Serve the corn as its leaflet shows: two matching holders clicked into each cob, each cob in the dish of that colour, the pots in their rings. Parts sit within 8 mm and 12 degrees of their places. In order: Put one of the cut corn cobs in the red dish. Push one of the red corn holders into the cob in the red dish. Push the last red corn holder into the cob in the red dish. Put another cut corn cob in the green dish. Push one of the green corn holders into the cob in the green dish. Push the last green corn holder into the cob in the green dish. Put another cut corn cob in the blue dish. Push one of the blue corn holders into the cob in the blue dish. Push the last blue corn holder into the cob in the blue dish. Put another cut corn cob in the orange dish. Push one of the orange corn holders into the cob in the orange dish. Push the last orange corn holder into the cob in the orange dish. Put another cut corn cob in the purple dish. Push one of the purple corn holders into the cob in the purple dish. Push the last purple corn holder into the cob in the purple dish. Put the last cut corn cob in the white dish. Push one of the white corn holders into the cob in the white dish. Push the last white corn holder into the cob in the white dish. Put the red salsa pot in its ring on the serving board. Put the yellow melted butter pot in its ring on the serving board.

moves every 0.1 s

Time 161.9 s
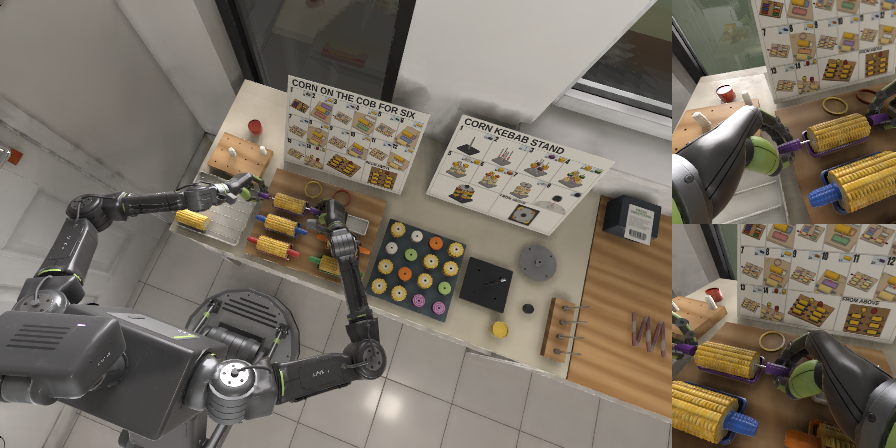C575 R480780333445581520535501594009t516535624i524561626m506556625r489543556l478542551e514736226 L434779347551585485472500404012t515466624i524438625m506440625r490457556l478458551e327738318

R495499501 L504499497
R496498500 L503499498
R497498500
hold
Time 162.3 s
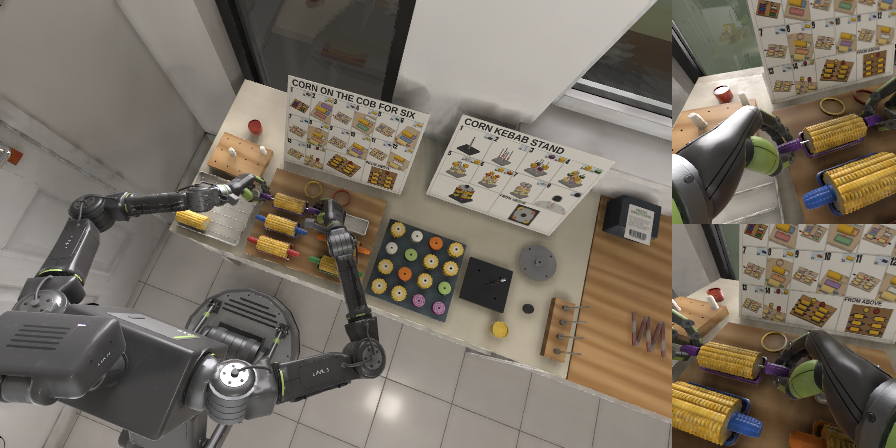C575 R478780334445581520535501594009t515535624i524561626m506556625r489543556l478542551e514737226 L435779347551585485472500404012t515466624i524438625m506440625r490457556l478458551e329738318

L499498499
hold
hold
hold
R496499500 L501499499
